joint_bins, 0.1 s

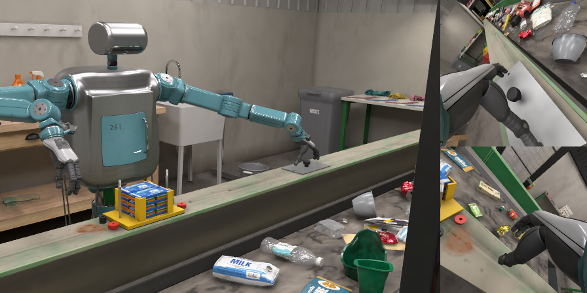R joints 71 90 -68 126 -119 62 -139, 432 -406 152, 1 -9 -100, 100 0 1, 63, tips 15 8 126, 22 88 125, 4 84 125. L joints 61 60 -51 32 40 -64 71, 438 760 21, 1 0 -100, 1 -100 0, 96, tips 15 36 107, 21 -129 107, 4 -130 109. Torso joints 355. Base. Camera 1644 -1040 593, -68 70 -23, 71 70 3

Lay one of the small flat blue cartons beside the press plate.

128 128 128 128 128 128 128 255 129 120 121 128 134 124 128 142 121 128 128 128 128 128 128 128 255 128 128 128 128 128 128 128 128 128 128 128 128 128
